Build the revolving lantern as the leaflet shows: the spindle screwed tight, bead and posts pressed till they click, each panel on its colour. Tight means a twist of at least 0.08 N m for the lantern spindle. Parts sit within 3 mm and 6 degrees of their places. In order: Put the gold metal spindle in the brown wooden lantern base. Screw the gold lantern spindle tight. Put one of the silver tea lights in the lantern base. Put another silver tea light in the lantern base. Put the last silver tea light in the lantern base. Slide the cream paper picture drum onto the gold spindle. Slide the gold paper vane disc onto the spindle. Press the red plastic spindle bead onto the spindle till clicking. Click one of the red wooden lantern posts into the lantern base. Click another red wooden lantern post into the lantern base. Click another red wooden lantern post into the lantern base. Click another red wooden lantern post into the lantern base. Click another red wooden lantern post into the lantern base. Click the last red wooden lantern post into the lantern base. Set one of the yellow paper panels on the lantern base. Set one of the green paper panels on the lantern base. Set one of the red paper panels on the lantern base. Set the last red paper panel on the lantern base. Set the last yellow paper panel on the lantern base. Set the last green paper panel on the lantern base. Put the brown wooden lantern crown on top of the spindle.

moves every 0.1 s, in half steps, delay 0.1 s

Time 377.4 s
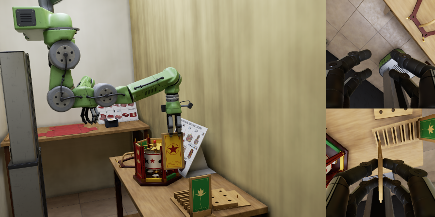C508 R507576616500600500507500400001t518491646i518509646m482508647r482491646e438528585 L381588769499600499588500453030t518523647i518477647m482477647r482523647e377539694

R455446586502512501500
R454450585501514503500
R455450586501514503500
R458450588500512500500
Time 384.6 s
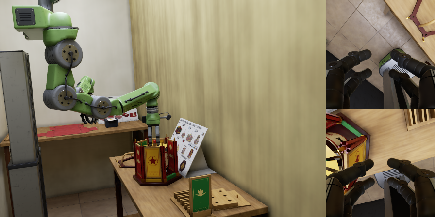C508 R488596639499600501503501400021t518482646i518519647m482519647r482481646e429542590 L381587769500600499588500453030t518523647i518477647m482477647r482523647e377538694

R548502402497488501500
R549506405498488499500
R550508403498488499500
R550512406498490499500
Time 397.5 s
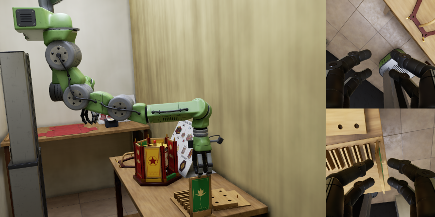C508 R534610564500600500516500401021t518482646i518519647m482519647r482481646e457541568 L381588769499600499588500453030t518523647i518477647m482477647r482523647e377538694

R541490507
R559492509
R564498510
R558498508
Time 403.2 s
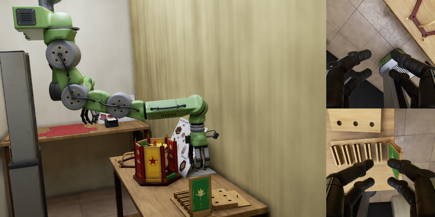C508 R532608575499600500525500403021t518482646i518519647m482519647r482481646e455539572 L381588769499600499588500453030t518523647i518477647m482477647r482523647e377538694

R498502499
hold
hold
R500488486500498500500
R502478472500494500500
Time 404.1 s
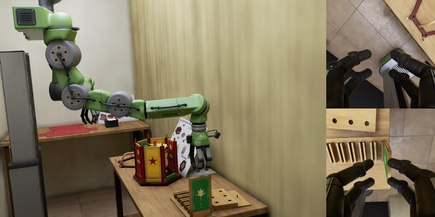C508 R534606567500600500530500405021t518482646i518519647m482519647r482481646e457537568 L381588769499600499588500453030t518523647i518477647m482477647r482523647e377538694

R502516490
R499510494
R498502496
R497500498
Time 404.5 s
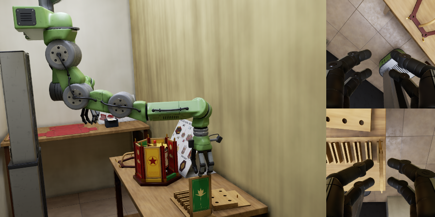C508 R534609565499600500530500405021t518482646i518519647m482519647r482481646e458538568 L381588769499600499588500453030t518523647i518477647m482477647r482523647e377538694

hold
hold
R497512501t501503500i500497500m500497500r500502500
R496524502500502500500t501505500i500495500m500495500r500504500
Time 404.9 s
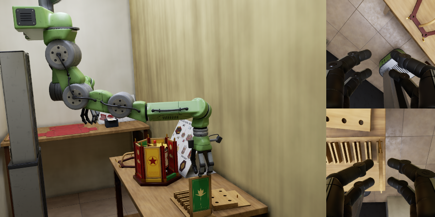C508 R534610565500600500530500405020t518482646i518519647m482519647r482481646e458538568 L381588769499600499588500453030t518523647i518477647m482477647r482523647e377538694

R497526501t500505500i500495500m500495500
R498518499t500505500i500495500m500495500r500504500
R498510499t500505500i500495500m500495500r500504500
R498506499t500505500i500495500m500495500r500504500
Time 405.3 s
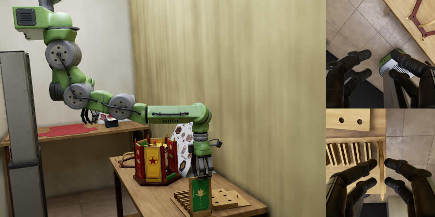C508 R534615565499600500529500404008t519489646i518513647m482513647r482486646e458540568 L381588769499600499588500453030t518523647i518477647m482477647r482523647e377538694

Rt500505500i500495500m500494500r500504500
Rt499500500i500499500m500494500r500504500
Rt500500499m500500499r500504500
Rt500500499r500502500
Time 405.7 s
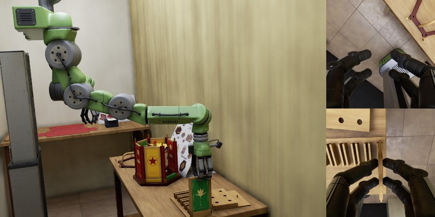C508 R534615565500600500530500404005t518489647i518511647m482510648r482489647e458540568 L381588769499600499588500453030t518523647i518477647m482477647r482523647e377538694

Rt500508497i500491496m500491496r500506497
R498498499t500512496i500483493m500482493r500513494
R498490499t500515493i500478489m500477489r500518490
R498478499i500479490m500478490r500518491
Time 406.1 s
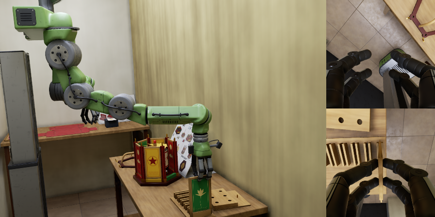C508 R534615565500600500530500404002t518491647i518509646m482508647r482491646e458540568 L381588769499600499588500453030t518523647i518477647m482477647r482523647e377538694

R500466500i500480490m500479490
R501458498
R500456500
R496462499
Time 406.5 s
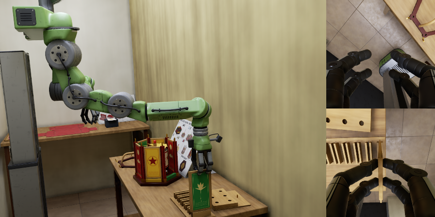C508 R534607565500600500530500404001t518492646i518509646m482508647r482491646e457537568 L381588769499600499588500453030t518523647i518477647m482477647r482523647e377538694

R496476499
hold
hold
hold
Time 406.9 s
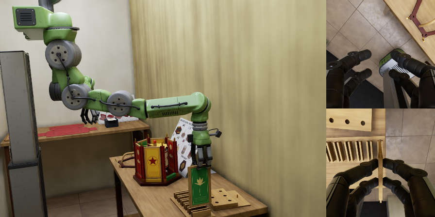C508 R534604565500600500529500404001t518492646i518509646m482508647r482491646e457536568 L381588769499600499588500453030t518523647i518477647m482477647r482523647e377538694

R494488520500496500500
R489476544500492500500
R483464566500490500500
R481458580500488500500
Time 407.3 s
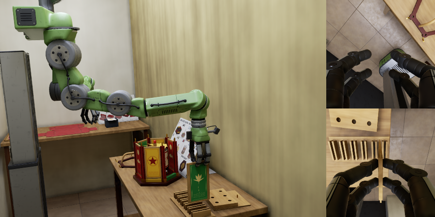C508 R532600573500600500534500406001t518492646i518509646m482508647r482491646e455536572 L381587769499600499588500453030t518523647i518477647m482477647r482523647e377538694

R480456588500486500500
R480454588500484500500
R478450587502484501500
R476446588501484503500
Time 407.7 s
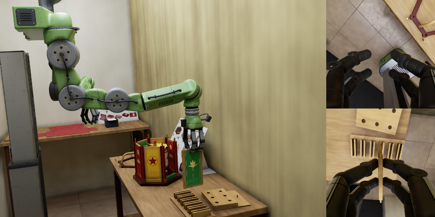C508 R528590593500600500544499410001t518492646i518509646m482508647r482491646e452533579 L381588769499600499588500453030t518523647i518477647m482477647r482523647e377538694

R476446591501486503500
R478448594502486501500
R481450594502484501500
R479452593502484501500
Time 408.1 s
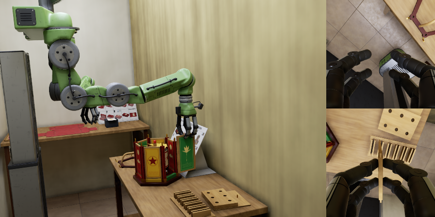C508 R523579613500600499554500416001t518492646i518509646m482508647r482491646e452527587 L381588769499600499588500453030t518523647i518477647m482477647r482523647e377538693

R478452594500484500500
R477452593500486500500
R478452592502486501500
R477454589502484501500
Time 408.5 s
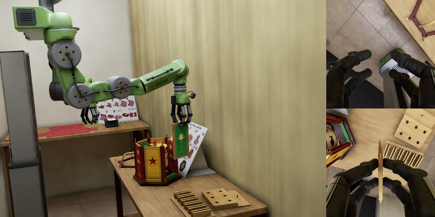C508 R519569634500600499563500422001t518492646i518509646m482508647r482491646e453521597 L381588769499600499588500453030t518523647i518477647m482477647r482523647e377538693

R475454589502484501500
R471456592502486501500m500480490r500519490
R469460593501486498500
R467464594501486498500
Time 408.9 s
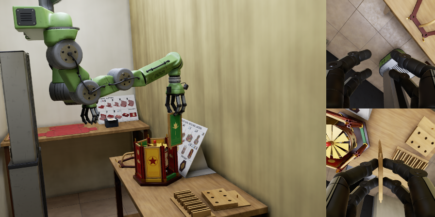C508 R513560654499600499572500430001t518492646i518509646m482508647r482491646e453513608 L381588769499600499588500453030t518523647i518477647m482477647r482523647e377538693

R466470591503488499500
R467478582503488499500
R476494559503492499500
R484504537503496499500
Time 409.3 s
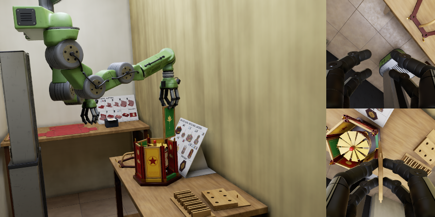C508 R507556672500600499577500436001t518492646i518509646m482508647r482491646e453508618 L381588769499600499588500453030t518523647i518477647m482477647r482523647e377538693

R490508518503498499500
R495504507
R496502499
R496500499
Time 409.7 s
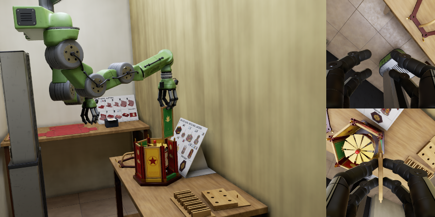C508 R505557675500600500578500437001t518492646i518509646m482508647r482491646e453509620 L381588769499600499588500453030t518523647i518477647m482477647r482523647e377538693

hold
hold
hold
hold
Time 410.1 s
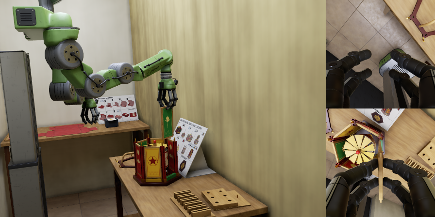C508 R505557675500600500578500437001t518492646i518509646m482508647r482491646e453509620 L381588769499600499588500453030t518523647i518477647m482477647r482523647e377538693

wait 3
R497496493
hold
R498498496
hold
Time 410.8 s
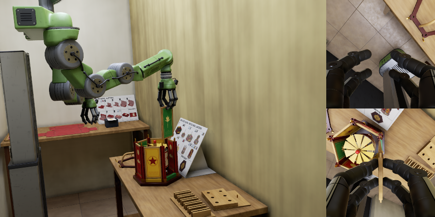C508 R505557675500600500578500437001t518492646i518509646m482508647r482491646e453509619 L381588769499600499588500453030t518523647i518477647m482477647r482523647e377538693

hold
R502508494500496500500
R503518492500494500500
R500522493
R499518494500498500500
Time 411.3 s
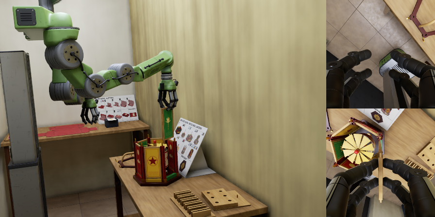C508 R506560674500600500579500439001t518492646i518509646m482508647r482491646e453511619 L381588769499600499588500453030t518523647i518477647m482477647r482523647e377538693

R498516496
R499516497
R499512497
R499508497
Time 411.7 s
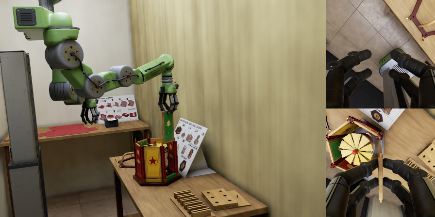C508 R506564674500600500580500439001t518492646i518509646m482508647r482491646e453512619 L381588769499600499588500453030t518523647i518477647m482477647r482523647e377538693

R498508496
R498508496
R499508497t500514494m500481491r500520490
R498508499500500500500
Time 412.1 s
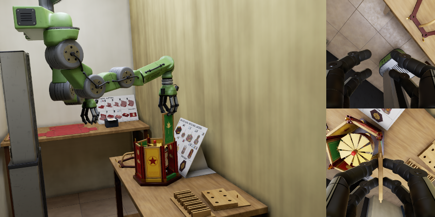C508 R506566674500600500580500439001t518492646i518509646m482508647r482491646e453514619 L381588769499600499588500453030t518523647i518477647m482477647r482523647e377538693

hold
hold
hold
R496512499t500512494i500483492m500483492r500517491
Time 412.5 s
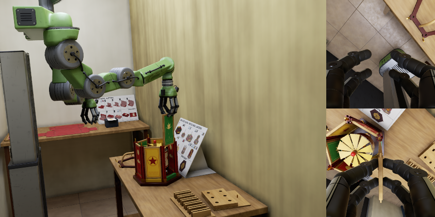C508 R506567674499600500580500439001t518492647i518509646m482508647r482491646e453514619 L381588769499600499588500453030t518523647i518477647m482477647r482523647e377538693

R493528500t500511495i500485493m500485494r500515492
R492544502t500510496i500486494m500487495r500514493
R493558500t500509496i500487495m500488495r500513494
R496570495i500488495r500512494
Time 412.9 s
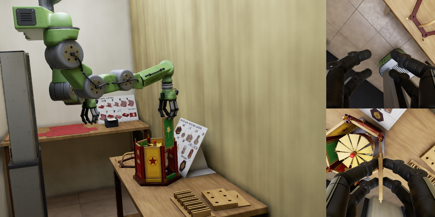C508 R505574675499600499580500439002t518491647i518509647m482509647r482491646e452519619 L381588769499600499588500453030t518523647i518477647m482477647r482523647e377538693

R498580492t500508497m500489496
R500582493i500488495
R499582497r500511495
R500574500i500489495
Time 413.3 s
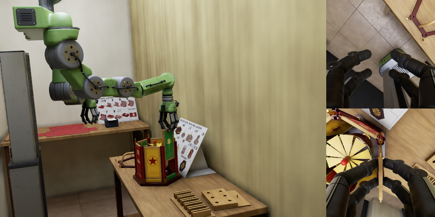C508 R505591675499600499580500439002t518491647i518510647m482509647r482491646e452526619 L381588769499600499588500453030t518523647i518477647m482477647r482523647e377538693

R500566500
R498552499m500490496
R498536499
R499522497
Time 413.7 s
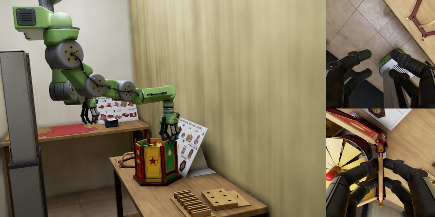C508 R505605675499600499580500439002t518491647i518510647m482509647r482491646e453529620 L381588769499600499588500453030t518523647i518477647m482477647r482523647e377538693

R499514497
R499510497
R498506499
hold
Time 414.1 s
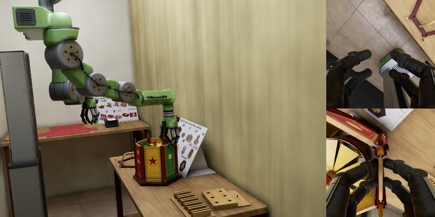C508 R505608675499600500580500439002t518492647i518510647m482509647r482491646e453530620 L381588769499600499588500453030t518523647i518477647m482477647r482523647e377538693

hold
Rt500504498i500494498m500495498r500505498 L517506497500506500500
Rt499500500i500499500m500499500r500501500 L537520496501514498500
Rt500499500i500501500m500501500r500499500 L559534495501520498500
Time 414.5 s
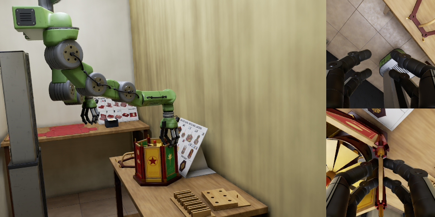C508 R505608675500600500580500439003t518491647i518510647m482509647r482490646e453530620 L383589769500600499587500451030t518523647i518477647m482477647r482523647e378539693

R499496497t500498500i500502500m500502500r500498500 L575544494500522500500
R498480496t501498500m500502500r500498500 L581550493500526500500
R498460496t500497500i500502500m500502500r500497500 L583554492501528498500
R501452484t500492499i500508499m500508499r500492500 L583554492501528498500
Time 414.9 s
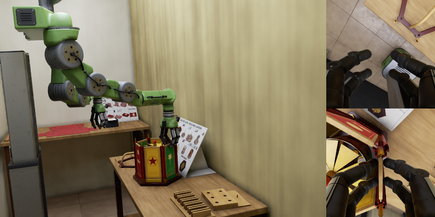C508 R505606675500600500580500439007t518489647i518512647m482511648r482488646e452530620 L399599768499600499577500436030t518523647i518477647m482477647r482523647e383543694

R507452466t500489499i500511499m500512499r500488500 L583552492501528498500
R512458440499502502500m500510499r500491500 L584554495501528498500
R514466417t500495500i500505500 L586554496502528497500
R514476403r500499500 L584554495502528497500
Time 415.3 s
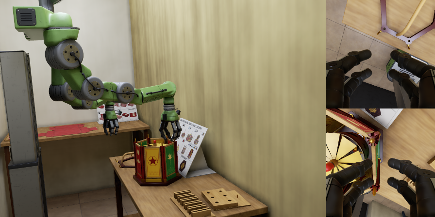C508 R508596666500600500579500439028t518478646i518522646m482522647r482478646e451532612 L417611768499600498562499421030t518523647i518477647m482477647r482523647e390546697

R511484396 L581552493502526497500
R507494395498500499500 L582550494501526498500
R503502397 L584548495501528498500
R504506403 L581546495502526497500
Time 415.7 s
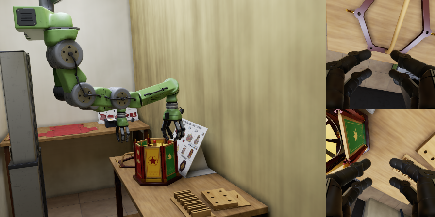C508 R510594645501600501579500439029t518477646i518522646m482523646r482477646e446537598 L436623767499600498545499411030t518523647i518477647m482477647r482523647e399546703

R507508410 L573544492502524497500
R504508427499498502500 L551538494502516497500
R499506448 L528530495501508498500
R497502473 L511520495501504498500
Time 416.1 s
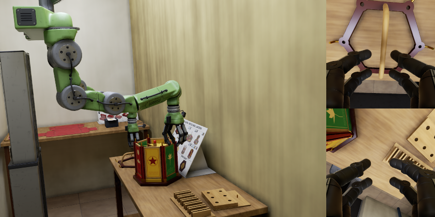C508 R511595629500600501580500440029t518477646i518522646m482523646r482477646e443539591 L449632766499600499531499405030t518523647i518477647m482477647r482523647e407545708

R496500488 L504508498
hold
L498500499
hold
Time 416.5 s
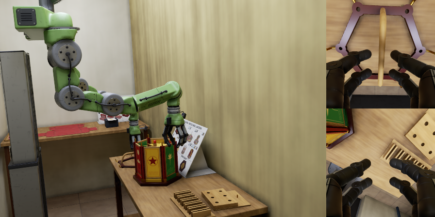C508 R511595627500600500580500440029t518477646i518522646m482523646r482477646e443539590 L450634766500600499530499405030t518523647i518477647m482477647r482523647e407545708

hold
hold
hold
R498498499 L498498496
L497498493
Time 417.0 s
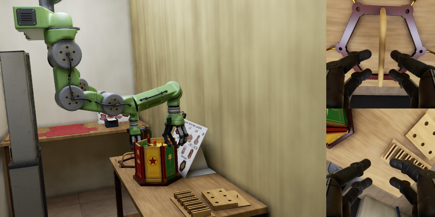C508 R511595627500600500580500439029t518477646i518522646m482523646r482477646e443539590 L450635766500600499530499405030t518523647i518477647m482477647r482523647e407545708

R498500499
hold
L498498499
L498498499
L498504499500502500500t500494500i500505500m500505500r500495500
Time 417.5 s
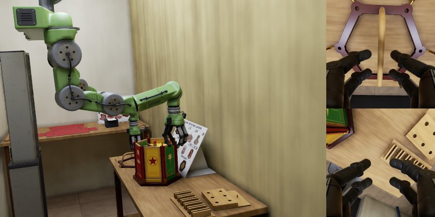C508 R511596627500600500580500440029t518477646i518522646m482523646r482477646e443539590 L450635766500600499530499405030t518523647i518477647m482477647r482523647e407546708

L494518498
L491530499500502500500t500494500i500505500m500505500r500495500
L496530499t500494500i500505500m500505500r500495500
L499524497t500494500i500505500m500505500r500495500
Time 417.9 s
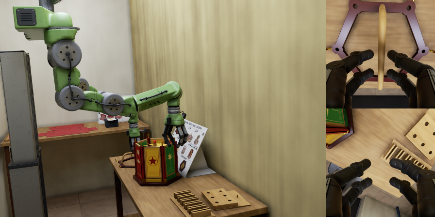C508 R511596627500600500580500440029t518477646i518522646m482523646r482477646e443539590 L449640766499600499529499404019t518517647i518482647m482482647r482518647e408546710

L501516496t500499500i500505500m500505500r500495500
L499506497i500505500m500505500r500495500
L498500496t500496499i500503499m500503499r500497499
Lt500488495i500512494m500512494r500488494
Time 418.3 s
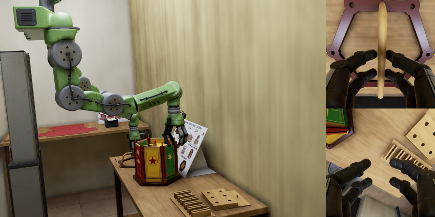C508 R511596627500600500580500440029t518477646i518522646m482523646r482477646e443539590 L450643766499600499529499404011t518514647i518488647m482488647r482512647e409545711

Lt500496500i500502500m500502500r500498500
Lt500496498i500509497m500509497r500491497
Lt500492496i500515493m500515493r500485493
Lt500490494i500517491m500517491r500483491
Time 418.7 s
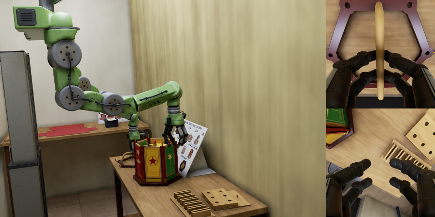C508 R511596627500600500580500440029t518477646i518522646m482523646r482477646e443539590 L450643766500600499529499404000t518507645i518494645m482494645r482506645e409546710

Lt500492496i500512494m500511495r500490495
Lt500494498i500509497m500510496r500491497
Lt500495498i500508497m500509497r500492497
L498494496i500507497m500508496r500493497
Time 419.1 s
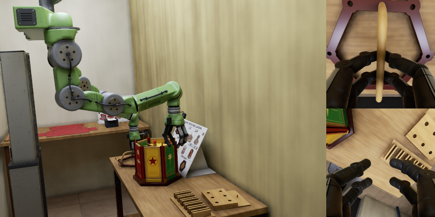C508 R511596627500600500580500440029t518477646i518522646m482523646r482477646e443539590 L450643766500600499529499404000t518506645i518496644m482497644r482502643e409546710

L498486496t500503502i500494502m500493503r500508503
L498478499
L498472499i500495502m500493503
L498470499
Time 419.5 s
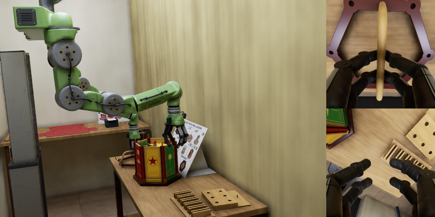C508 R511596627500600500580500440029t518477646i518522646m482523646r482477646e443539590 L450640766500600499529500404003t518510647i518491646m482492646r482509646e408546709

L498468496m500499500
L498468496
L499468497r500499500
L499474497
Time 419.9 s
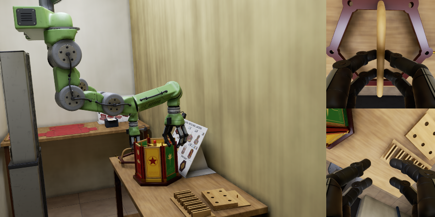C508 R511596627500600500580500440029t518477646i518522646m482523646r482477646e443539590 L450634766500600499529499404004t518510647i518490647m482489647r482511647e406546707

Li500501500m500501500
hold
hold
Lm500502499
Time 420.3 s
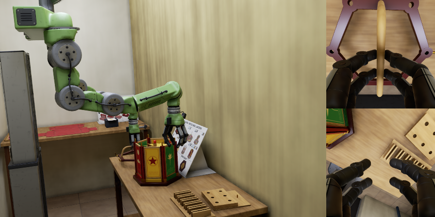C508 R511596627500600500580500440029t518477646i518522646m482523646r482477646e443539590 L450632766500600499529499404005t518510647i518490647m482489647r482510647e406546707

hold
hold
Lt500500499
Li500502499
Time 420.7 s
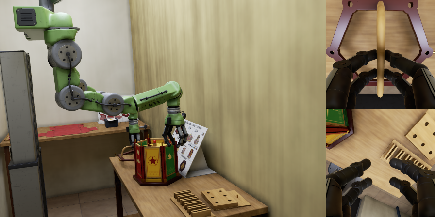C508 R511596627500600500580500440029t518477646i518522646m482523646r482477646e443539590 L450632766500600499529499404005t518510647i518490647m482490647r482510647e406546707

L498494496r500498499
L498484492
L499474484
L500462478t500499500
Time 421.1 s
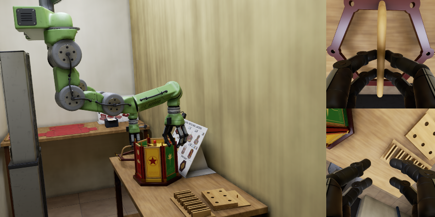C508 R511596627500600500580500440029t518477646i518522646m482523646r482477646e443539590 L450630765500600499529499404004t518510646i518490646m482490647r482510647e405546705

L500450476503502499500
L501442471
L501434467t500499500
L503424463i500501500
